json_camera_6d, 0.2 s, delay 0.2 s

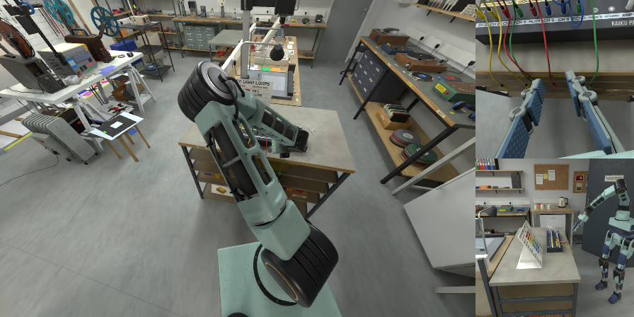R 192 -45 821, -3 5 100, 100 -4 4, 36. Base. Camera 1594, 0 -65 -76
{"arm": {"position": [0.192, -0.045, 0.821], "rotation": [-0.044, -0.998, 0.053, 0.998, -0.042, 0.036], "gripper": 0.036}, "base": [0.000, 0.000, 0.000]}

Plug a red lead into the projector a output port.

{"arm": {"position": [0.156, 0.018, 0.892], "rotation": [-0.089, -0.993, 0.071, 0.994, -0.084, 0.075], "gripper": 0.036}, "base": [0.000, 0.000, 0.000]}
